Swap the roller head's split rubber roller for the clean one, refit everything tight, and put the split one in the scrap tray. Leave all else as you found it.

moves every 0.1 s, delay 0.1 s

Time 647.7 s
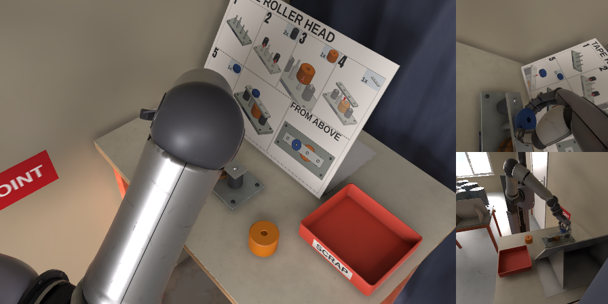C548 R489667410501600499507501600030t510518604i520560605m505562605r492534548e505584324

R501499499501442500500t505519495m500489497r500501499
R502499499500440501500
R502499499499436501500
R501498499499433502500
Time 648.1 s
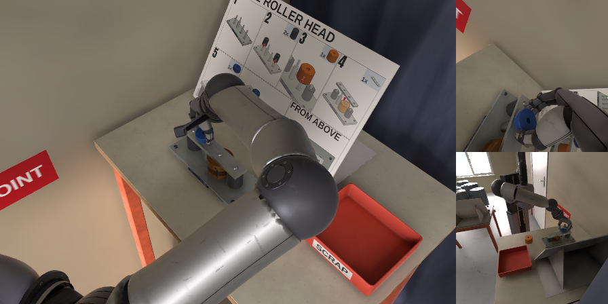C548 R489666410502600500446501584030t511516604i520559605m505560605r492535547e521605323

R501498499500430502500
R500497499500429502500
R499498499500436502500
R499497499500446502500
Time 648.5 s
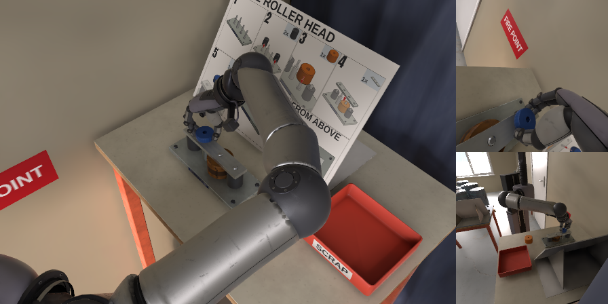C548 R489666411501600500403501526030t513517604i520560605m505560605r492535547e517614336

R499498499500463501500
hold
hold
hold
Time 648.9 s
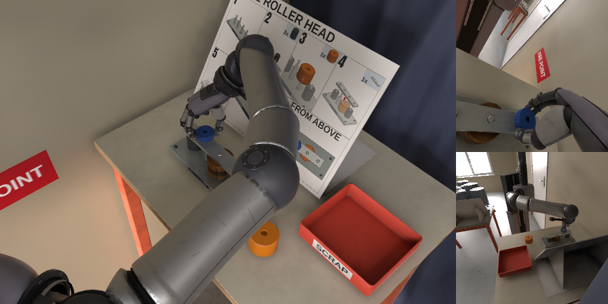C548 R489666411500600500401500486030t513517604i520560605m505560605r492535547e512616343

R498499499
hold
R498498499500500500500
R499492499
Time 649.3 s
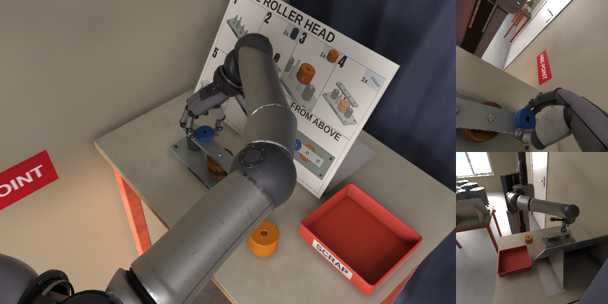C548 R489666410500600500401500485030t513517604i520560605m505560605r492535547e512616343

R499485499e500498499
R499477500500501500500
R499473501500502500500
R495475505500506500500
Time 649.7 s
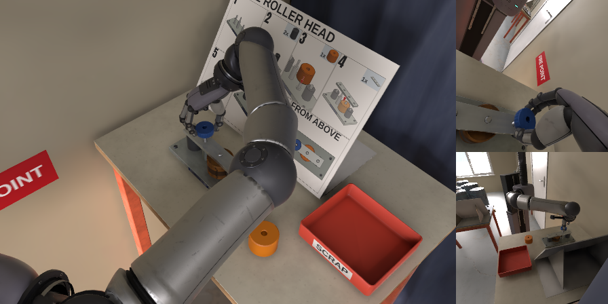C548 R489659411499600500401499486030t513517604i520560605m505560605r492535547e511615343

R491482511500512500500
R485492519500520500500
R482501525500529500500
R478509529500536500500
